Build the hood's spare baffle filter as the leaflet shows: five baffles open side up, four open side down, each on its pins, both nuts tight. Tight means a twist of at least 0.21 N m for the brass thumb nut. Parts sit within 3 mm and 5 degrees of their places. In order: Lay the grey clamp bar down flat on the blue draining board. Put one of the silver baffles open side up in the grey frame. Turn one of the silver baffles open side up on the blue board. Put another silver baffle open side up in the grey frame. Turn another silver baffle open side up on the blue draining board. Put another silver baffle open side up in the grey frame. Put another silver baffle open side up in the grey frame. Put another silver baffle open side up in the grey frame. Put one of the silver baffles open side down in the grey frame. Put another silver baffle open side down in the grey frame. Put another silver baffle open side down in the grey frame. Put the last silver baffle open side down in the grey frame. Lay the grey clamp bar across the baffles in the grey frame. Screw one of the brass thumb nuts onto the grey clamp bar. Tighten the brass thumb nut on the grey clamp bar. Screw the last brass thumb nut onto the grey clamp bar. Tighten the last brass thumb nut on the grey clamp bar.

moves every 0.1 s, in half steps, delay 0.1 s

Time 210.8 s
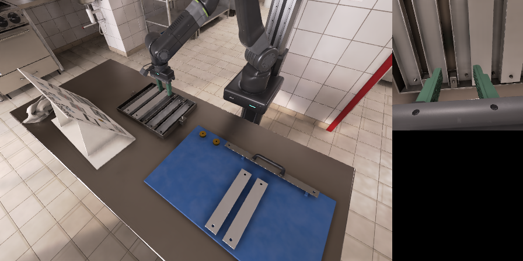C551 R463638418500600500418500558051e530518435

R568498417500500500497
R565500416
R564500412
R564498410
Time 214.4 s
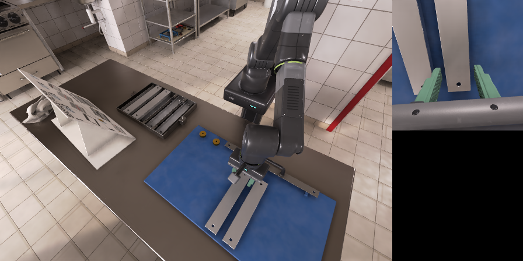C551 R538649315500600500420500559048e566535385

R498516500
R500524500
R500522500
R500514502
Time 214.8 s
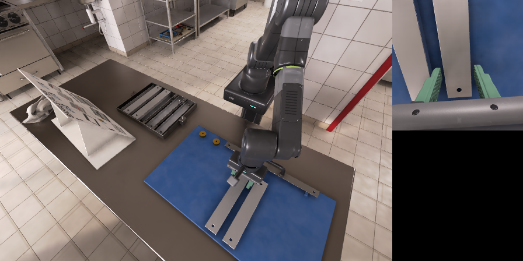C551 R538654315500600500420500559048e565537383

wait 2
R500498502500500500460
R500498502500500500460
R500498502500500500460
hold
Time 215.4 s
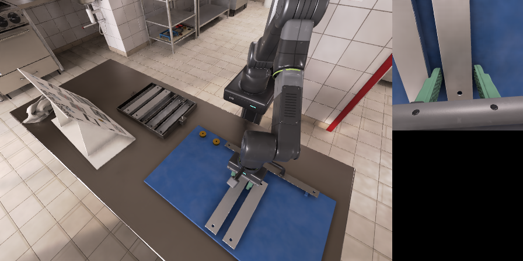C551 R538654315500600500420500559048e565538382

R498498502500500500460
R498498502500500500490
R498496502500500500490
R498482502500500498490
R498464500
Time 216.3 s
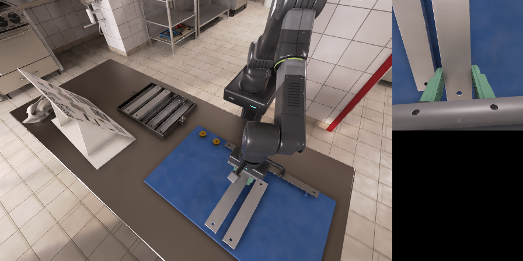C551 R538642315501600500420500559039e566532388

R500474500
hold
hold
hold
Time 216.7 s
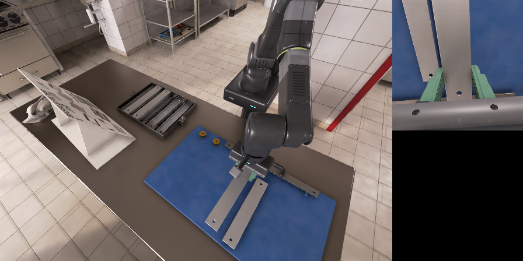C551 R538637314501600500420500559039e566531389

R490498521
R476498540
R459498563
R448500579
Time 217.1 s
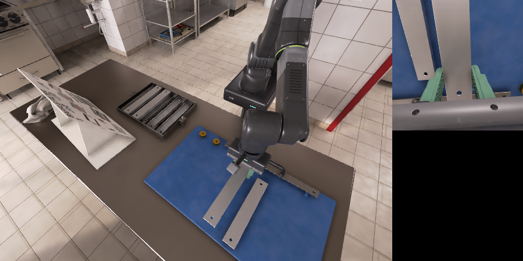C551 R535638320501600500419500559039e564528393

R444500590500498502500
R443498593
R442498591
R442498589
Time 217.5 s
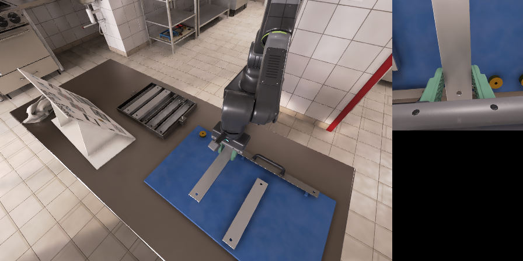C551 R522638339500600500419500558039e558522403

R442498589
R440496589
R440498589
R442498587500498500500
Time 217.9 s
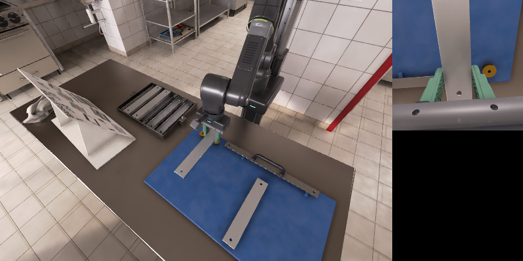C551 R509638357500600500419500558039e553518413

R443498586
R443498586
R443500586500500502500
R443500586
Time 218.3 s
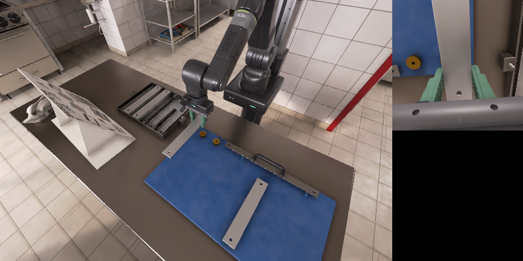C551 R497638376501600500418501558039e547516421

R444498588
R442498591
R440498591500498502500
R440496591
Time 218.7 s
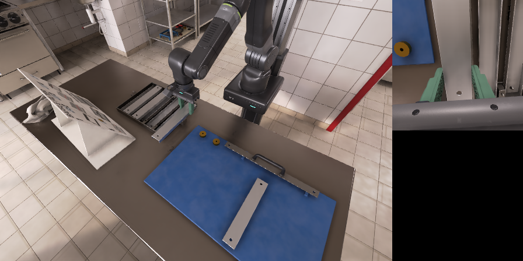C551 R484638395500600500418500558039e541515428

R442494589
R444498588
R445508584
R451520576
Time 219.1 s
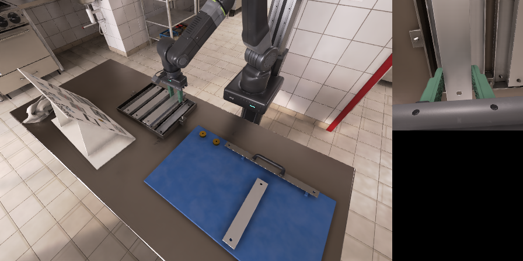C551 R471638414500600500418500557039e534516435

R467528554
R482530531
R494520512
R501506504500498500500
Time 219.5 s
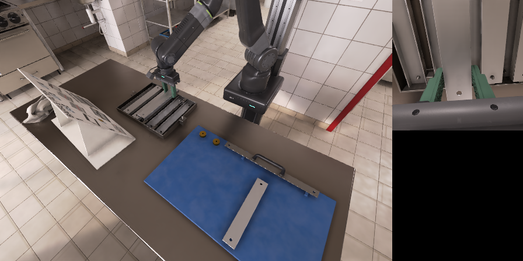C551 R464644424500600500418500557039e528519436

hold
hold
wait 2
R504498499
R505496497
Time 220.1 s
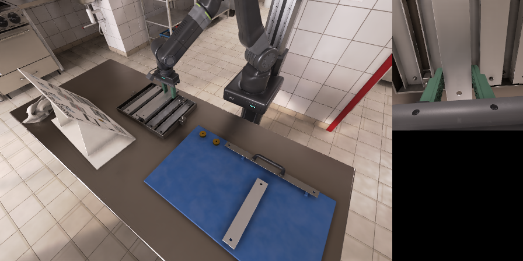C551 R464644424500600500417500556039e527519436

hold
hold
hold
R503516503
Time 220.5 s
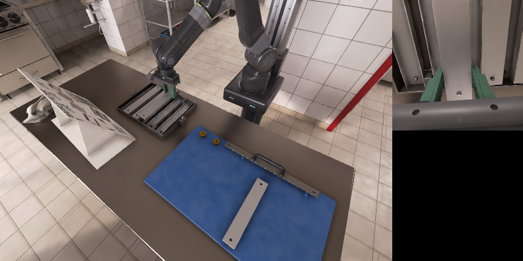C551 R465644424500600500417500556039e528519436

R503532505
R503534503
R500526502
R502522502
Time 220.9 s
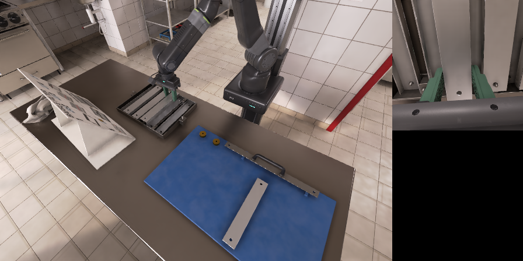C551 R465651425500600500417500556039e524521435

R502518502
R504510501
hold
hold
R504502499500500500515
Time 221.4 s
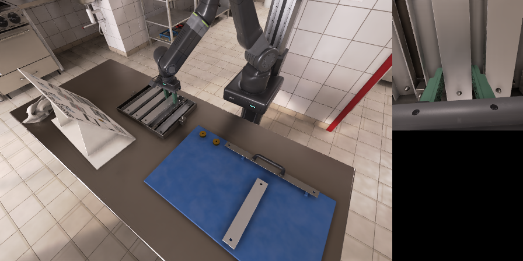C551 R465653425500600500417500556039e522522434

R504502499500500500507
hold
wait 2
R502498502
R502486502
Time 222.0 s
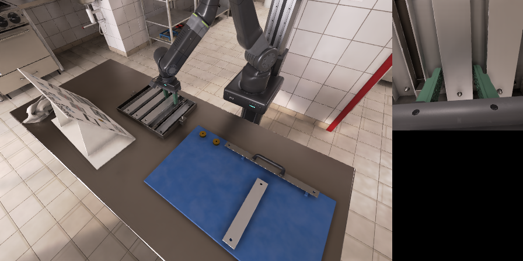C551 R465654425500600500417500556046e522523434

R502466500
R510444490
R524426472
R542432450500502500505
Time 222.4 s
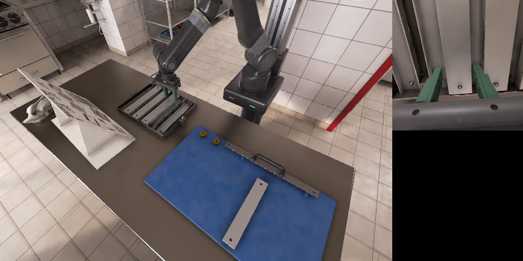C551 R466646423500600500417500556046e530518436

R556458428
R563484416
R566496411
R568500409
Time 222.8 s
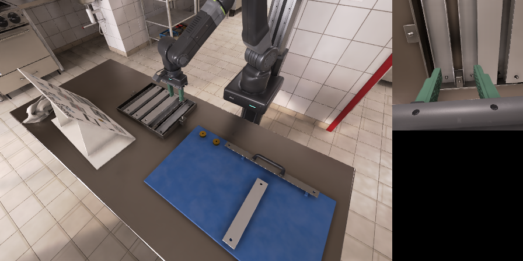C551 R478638407500600501418500557051e540514431

R566500409
R564500412
R565500414498502500500
R565500416498502500503
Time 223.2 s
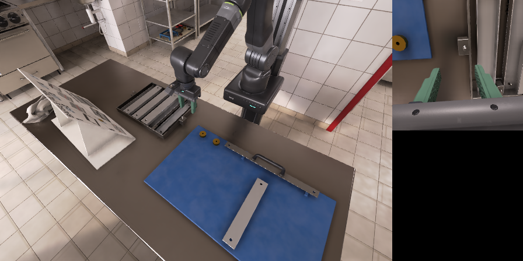C551 R492638388500600501418499557051e547514424

R563498416
R563496414
R564494412500500498495
R564496412
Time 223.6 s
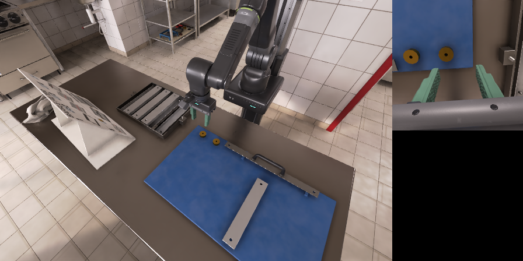C551 R505637369499600500418499558054e553516417

R564498412
R564500412498502500504
R565502414
R565500414
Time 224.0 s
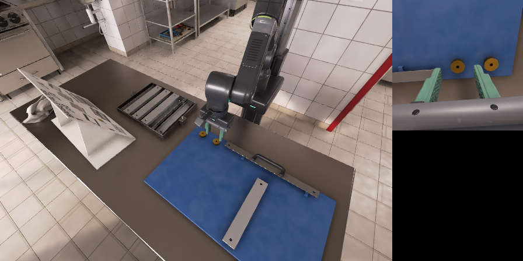C551 R519637350499600501419499559048e559519407

R562500410
R562500408
R560502413
R563502414498502498500
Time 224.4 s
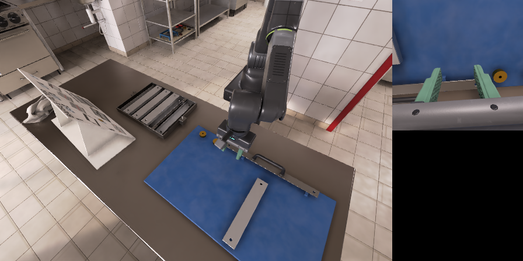C551 R533638330499600501419499559048e565525397

R563502414
R560514419
R554534431
R540546450
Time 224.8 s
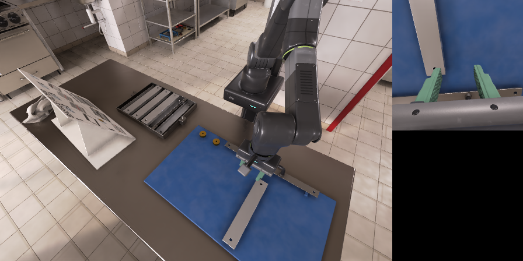C551 R546640312500600500420500559048e571534385

R522544470
R510532488
hold
hold
